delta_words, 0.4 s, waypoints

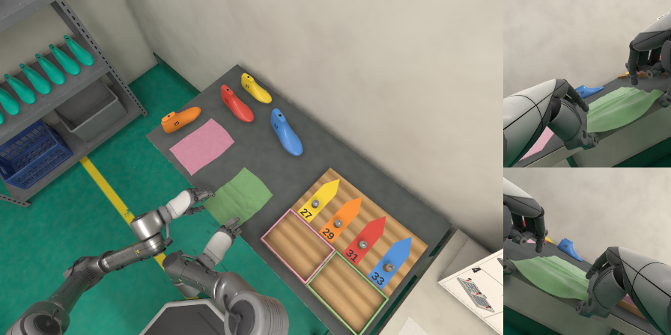R -139 956 192, 31 78 55, 57 -62 55, 32, tips 13 17 134, 16 82 135, 7 47 80, -11 43 72. L -234 955 288, 55 78 30, -57 61 -55, 31, tips 13 -17 134, 16 -82 136, 6 -47 80, -11 -43 71. Base. Camera 978, -7 91 40, 100 7 0

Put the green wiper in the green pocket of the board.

R left 3 down 4 near 4 tipaway 0 close 14t502512500i500494500m500500500r500500500 L left 4 down 4 near 5 close 6t501495500i500507500m500500500r500501501 B500500500
